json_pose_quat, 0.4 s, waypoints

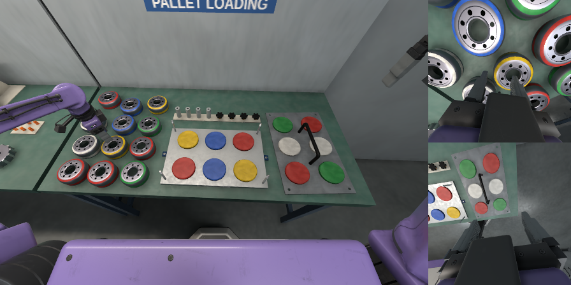R 475 -490 384, 0 0 -100, 0 -100 0, 94. L 525 459 75, 0 0 -100, -77 -64 0, 52. Base. Head 0 57. Camera 120 0 647, 54 0 -84, 0 -100 0
{"right": {"position": [0.475, -0.490, 0.384], "rotation": [0.000, 1.000, 0.000, 0.000], "gripper": 0.094}, "left": {"position": [0.525, 0.459, 0.075], "rotation": [0.002, 0.906, -0.423, 0.001], "gripper": 0.052}, "base": [0.000, 0.000, 0.000], "head": [0.001, 0.999]}

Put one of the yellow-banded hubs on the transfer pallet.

{"left": {"position": [0.526, 0.456, 0.024], "rotation": [0.002, 0.906, -0.422, 0.002]}}
